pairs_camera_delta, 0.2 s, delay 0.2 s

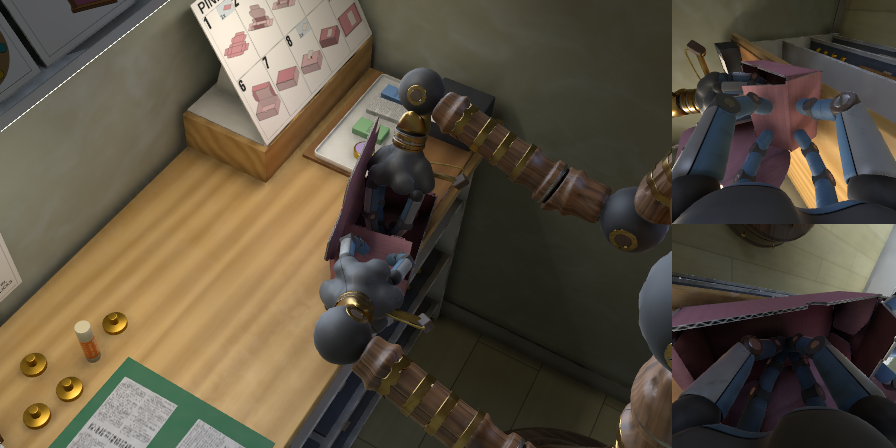R 92 23 1499, -20 90 39, -84 4 -53, 2, tips 0 -7 178, 7 3 177, 3 14 182, -7 5 180. L 63 79 1378, 19 -27 94, 46 87 16, 54, tips 0 37 179, 36 0 178, 0 -37 179, -37 0 179. Base. Camera 1983, 4 -64 -77

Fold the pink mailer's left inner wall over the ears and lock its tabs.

R: position x=-2 y=+10 z=+9 rotation rx=+0.0 ry=+0.1 rz=+0.0 grip=-2 thumb thumb_x=+0 thumb_y=+22 thumb_z=-15 index index_x=-31 index_y=-3 index_z=-23 middle middle_x=-3 middle_y=-41 middle_z=-29 ring ring_x=+34 ring_y=-5 ring_z=-28 | L: position x=+2 y=-2 z=+9 rotation rx=-11.7 ry=-4.4 rz=+1.6 grip=-1 thumb thumb_x=+0 thumb_y=+0 thumb_z=+0 index index_x=+2 index_y=-1 index_z=+2 middle middle_x=+0 middle_y=+0 middle_z=+0 ring ring_x=+0 ring_y=+0 ring_z=+0 | base forward=+0 left=+0 turn_left=+0.0
